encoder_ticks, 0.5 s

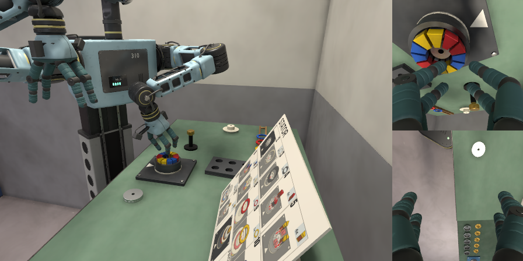R joints 109 77 -75 123 113 -115 23, 341 -305 320, 0 0 -100, 88 47 0, 112, tips 19 -66 131, 19 66 131, -19 66 131, -19 -66 131. L joints 94 3 -107 108 94 -95 105, 299 23 82, 0 40 -92, -100 0 0, 30, tips 19 23 131, 19 -23 131, -19 -22 131, -19 22 131. Torso joints 728. Base. Camera 948 -501 451, -65 68 -35, 72 69 0
3288,2928,1197,3446,3338,736,2313,112,19,-66,131,19,66,131,-19,66,131,-19,-66,131,3116,2081,827,3281,3120,962,3238,30,19,23,131,19,-23,131,-19,-22,131,-19,22,131,728,0,0,2048

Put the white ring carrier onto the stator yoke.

3288,2929,1198,3447,3338,736,2313,112,19,-66,131,19,66,131,-19,66,131,-19,-66,131,3164,2474,797,3436,3112,1028,3308,33,19,25,130,19,-25,131,-19,-25,130,-19,25,131,728,0,0,2048
